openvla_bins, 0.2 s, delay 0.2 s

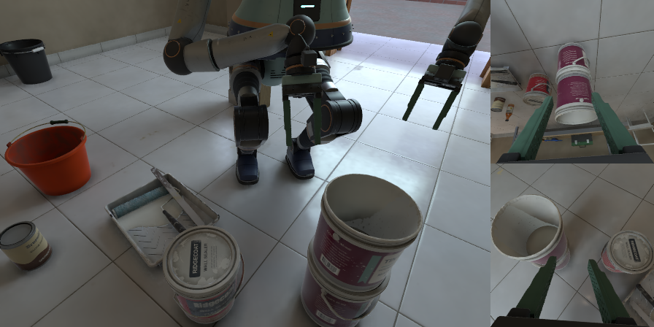R 127 -51 597, 5 100 8, -99 5 10, 50. L 455 -112 703, -41 91 10, 76 40 -51, 60. Camera 819, 0 -78 -62

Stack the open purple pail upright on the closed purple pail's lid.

128 127 128 128 127 127 158 128 128 128 128 128 128 193
